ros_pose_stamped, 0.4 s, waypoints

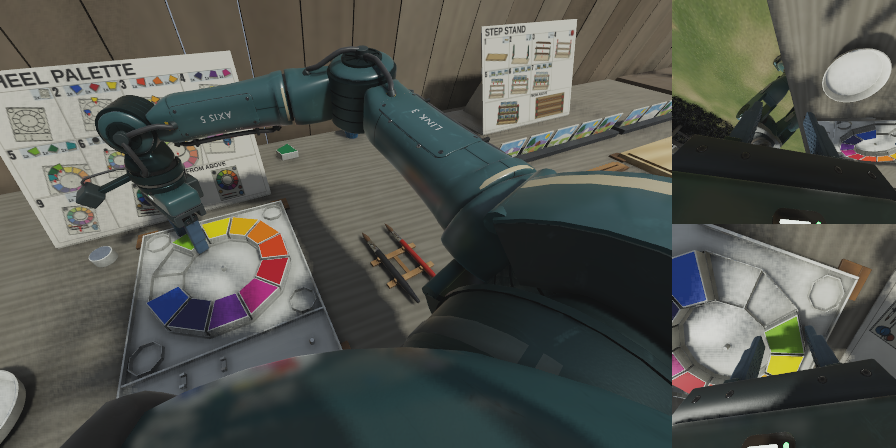R 501 -32 30, -1 7 -100, 97 23 0, 57. L 286 326 156, -32 -20 -93, 73 -68 -10, 58. Base. Head -39 46. Camera 92 -51 380, 54 -44 -72, -63 -78 0
right_pose: {position: {x: 0.5012, y: -0.0316, z: 0.0300}, orientation: {x: -0.619, y: -0.785, z: -0.023, w: 0.026}}
right_gripper: {position: 0.0571}
left_pose: {position: {x: 0.2861, y: 0.3262, z: 0.1563}, orientation: {x: 0.896, y: 0.400, z: -0.190, w: 0.027}}
left_gripper: {position: 0.0582}
base: {forward: 0.0000, left: 0.0000, turn_left: 0.000}
head: {pan: -0.681, tilt: 0.799}

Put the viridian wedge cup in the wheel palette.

right_pose: {position: {x: 0.5010, y: -0.0315, z: 0.0593}, orientation: {x: -0.619, y: -0.785, z: -0.023, w: 0.026}}
base: {forward: 0.0000, left: -0.0001, turn_left: 0.000}
head: {pan: -0.679, tilt: 0.798}
